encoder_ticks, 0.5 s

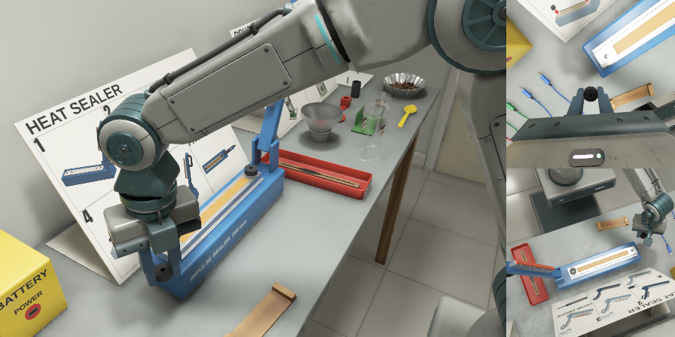R joints -15 21 6 100 -2 58 51, 523 165 101, 0 0 -100, -49 -87 0, 24. Torso joints 404. Camera 204 443 544, 43 -71 -55, -85 -52 0
1875,2290,2111,3189,2021,2713,2628,24,404

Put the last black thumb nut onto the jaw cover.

1970,2296,2139,3108,2013,2790,2320,16,404
